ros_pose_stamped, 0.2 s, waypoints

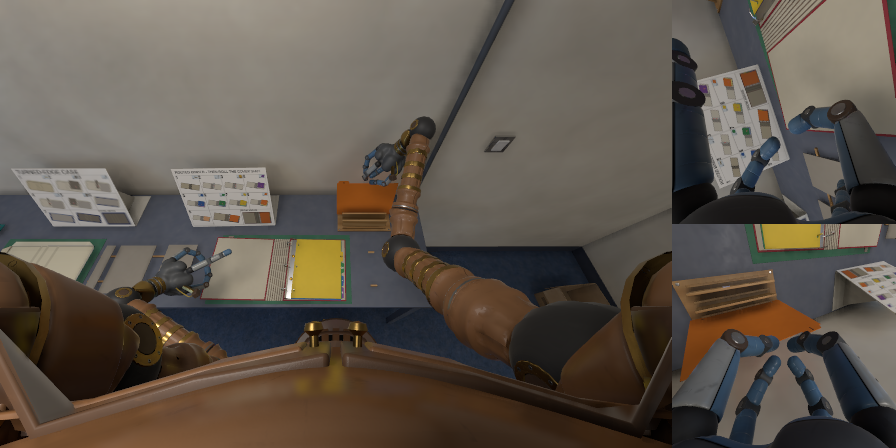R 752 -142 275, 6 50 -86, 78 51 35, 25, tips 0 -23 178, 20 0 176, 0 21 176, -20 0 177. L 406 508 166, 65 -30 -70, -74 -44 -51, 24, tips 0 22 162, 143 0 160, 0 -22 163, -146 0 158. Base. Head 0 60. Camera 102 2 1011, 49 0 -87, 0 -100 0
right_pose: {position: {x: 0.7520, y: -0.1415, z: 0.2752}, orientation: {x: -0.428, y: -0.866, z: -0.245, w: 0.088}}
right_gripper: {position: 0.0250}
right_thumb: {thumb_x: 0.0000, thumb_y: -0.0233, thumb_z: 0.1775}
right_index: {index_x: 0.0201, index_y: -0.0003, index_z: 0.1764}
right_middle: {middle_x: -0.0004, middle_y: 0.0213, middle_z: 0.1762}
right_ring: {ring_x: -0.0204, ring_y: 0.0004, ring_z: 0.1765}
left_pose: {position: {x: 0.4064, y: 0.5081, z: 0.1657}, orientation: {x: -0.757, y: 0.526, z: -0.382, w: 0.070}}
left_gripper: {position: 0.0237}
left_thumb: {thumb_x: 0.0000, thumb_y: 0.0217, thumb_z: 0.1625}
left_index: {index_x: 0.1433, index_y: 0.0001, index_z: 0.1600}
left_middle: {middle_x: -0.0001, middle_y: -0.0216, middle_z: 0.1630}
left_ring: {ring_x: -0.1459, ring_y: 0.0002, ring_z: 0.1575}
base: {forward: 0.0000, left: 0.0000, turn_left: 0.000}
head: {pan: -0.001, tilt: 1.051}

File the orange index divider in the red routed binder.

right_pose: {position: {x: 0.7637, y: -0.1486, z: 0.2659}, orientation: {x: -0.379, y: -0.896, z: -0.227, w: 0.051}}
right_gripper: {position: 0.0316}
right_thumb: {thumb_x: 0.0000, thumb_y: -0.0258, thumb_z: 0.1793}
right_index: {index_x: 0.0248, index_y: -0.0003, index_z: 0.1789}
right_middle: {middle_x: -0.0004, middle_y: 0.0264, middle_z: 0.1787}
right_ring: {ring_x: -0.0251, ring_y: 0.0004, ring_z: 0.1790}
left_pose: {position: {x: 0.4064, y: 0.5078, z: 0.1659}, orientation: {x: -0.757, y: 0.526, z: -0.382, w: 0.070}}
left_gripper: {position: 0.0240}
left_index: {index_x: 0.1466, index_y: 0.0001, index_z: 0.1568}
left_middle: {middle_x: -0.0001, middle_y: -0.0211, middle_z: 0.1623}
left_ring: {ring_x: -0.1458, ring_y: 0.0002, ring_z: 0.1576}
base: {forward: 0.0000, left: -0.0001, turn_left: 0.000}
